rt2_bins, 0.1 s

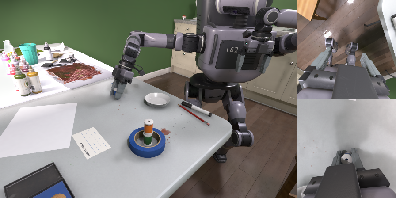R 368 -615 19, 28 -33 -90, -77 -64 0, 31. L 340 -32 154, 0 0 -100, 0 -100 0, 94. Camera 1089 -453 391, -88 -1 -48, -3 100 4

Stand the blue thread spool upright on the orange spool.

0 128 128 128 128 128 128 184 128 128 128 128 128 128 0
